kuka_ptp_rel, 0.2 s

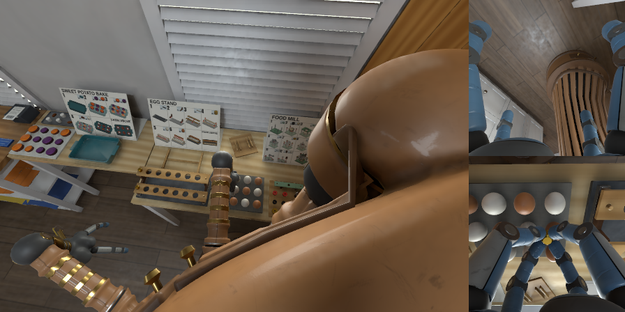R joints 73 -43 -50 128 -32 -96 -39, 377 -178 118, -1 0 -100, 100 6 -1, 15, tips 0 -16 178, 17 0 178, 0 18 178, -17 -1 178. L joints -3 -6 27 118 3 -113 127, 434 418 131, 0 0 -100, 86 -50 0, 195, tips 0 110 179, 110 0 179, 0 -110 179, -110 0 179. Torso joints 563. Base. Camera 88 -36 991, 42 -28 -86, -56 -83 0

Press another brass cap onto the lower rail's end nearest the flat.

R: PTP_REL {A1 0.51, A2 -2.48, A3 -5.49, A4 -2.70, A5 -4.26, A6 1.93, A7 4.12}
R: GRIP(0.0)
L: PTP_REL {A1 -0.03, A2 -0.01, A3 -0.03, A4 0.17, A5 -0.02, A6 -0.14, A7 0.06}
SET_torso({t1 -0.8})
